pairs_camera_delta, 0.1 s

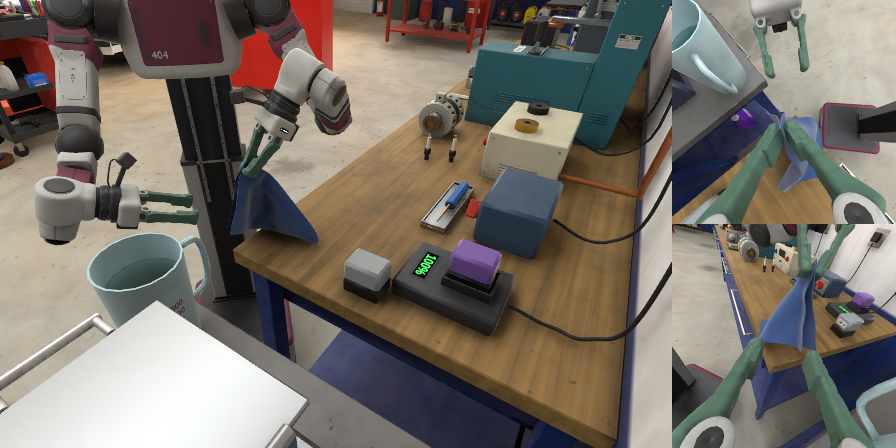R -297 -31 782, 84 5 55, 44 54 -72, 50. L -171 -110 779, -51 82 26, -50 -53 68, 2. Camera 1453, 0 -81 -59

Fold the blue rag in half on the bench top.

R: position x=-1 y=+1 z=+0 rotation rx=+0.1 ry=+0.0 rz=-0.1 | L: position x=-4 y=+7 z=-1 rotation rx=+0.0 ry=+4.4 rz=+3.3 grip=-2
